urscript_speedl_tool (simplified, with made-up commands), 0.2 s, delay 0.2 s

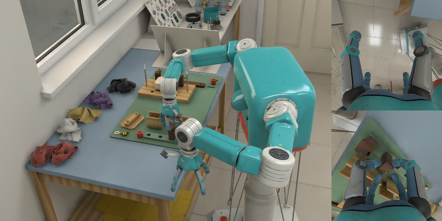R -40 1123 1504, 0 100 0, -95 0 32, 36, tips 0 -25 123, 24 0 123, 0 24 123, -24 0 123. L 29 1005 1024, 0 100 0, -54 0 84, 126, tips 0 73 123, 73 0 123, 0 -73 123, -73 0 123. Base. Camera 1224, -3 57 82, 100 6 0

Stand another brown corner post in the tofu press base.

right: speedl(in_tool([-0.004, 0.000, 0.018, 0.00, 0.00, 0.00]), a=5)
right: rq_move(182)
right: set_thumb([0.000, 0.000, 0.000])
right: set_index([0.000, 0.000, 0.000])
right: set_middle([0.000, 0.000, 0.000])
right: set_ring([0.000, 0.000, 0.000])
left: speedl(in_tool([0.000, 0.000, 0.000, 0.00, 0.00, 0.00]), a=5)
left: rq_move(0)
left: set_thumb([0.000, 0.000, 0.000])
left: set_index([0.000, 0.000, 0.000])
left: set_middle([0.000, 0.000, 0.000])
left: set_ring([0.000, 0.000, 0.000])
set_base([0.000, 0.000, 0.00])
